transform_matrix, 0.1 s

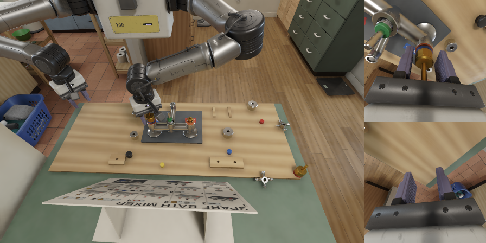R 417 -177 1020, 0 0 -100, 76 -65 0, 40. L 458 89 971, 0 0 -100, 47 -88 0, 42. Base. Camera 889 252 1485, -62 -6 -78, -4 100 -5
right matrix: 0.650 0.760 -0.002 0.417 0.760 -0.650 0.001 -0.177 -0.001 -0.003 -1.000 1.020; gripper: 0.040
left matrix: 0.883 0.470 -0.002 0.458 0.470 -0.883 -0.003 0.089 -0.003 0.001 -1.000 0.971; gripper: 0.042
base: 0.000 0.000 0.000

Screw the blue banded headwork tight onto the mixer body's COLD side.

right matrix: 0.651 0.759 -0.003 0.417 0.760 -0.651 0.001 -0.177 -0.001 -0.003 -1.000 1.019
left matrix: 0.602 0.798 -0.001 0.458 0.798 -0.602 -0.003 0.089 -0.003 0.001 -1.000 0.971
